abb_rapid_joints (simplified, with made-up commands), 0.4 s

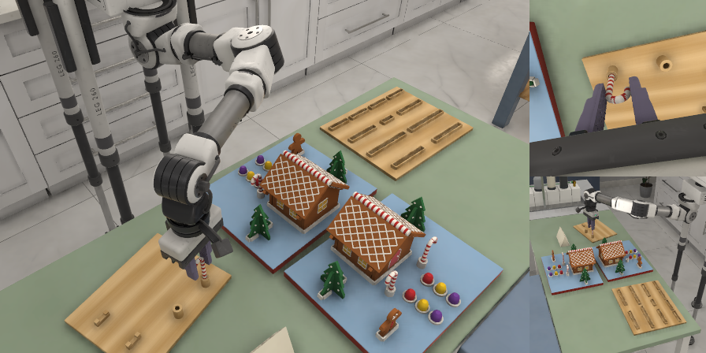R joints -14 106 99 79 73 87 -80, 773 -253 87, -1 3 -100, 29 -96 -3, 29. Torso joints 555. Base. Camera 1234 -487 781, -56 47 -68, 65 76 0
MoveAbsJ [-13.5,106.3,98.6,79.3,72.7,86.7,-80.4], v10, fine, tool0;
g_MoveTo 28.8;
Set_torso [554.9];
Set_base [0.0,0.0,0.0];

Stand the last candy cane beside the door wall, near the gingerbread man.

MoveAbsJ [-15.7,108.5,95.7,80.1,70.9,89.4,-73.8], v100, fine, tool0;
g_MoveTo 0.4;
Set_base [0.0,0.2,0.0];
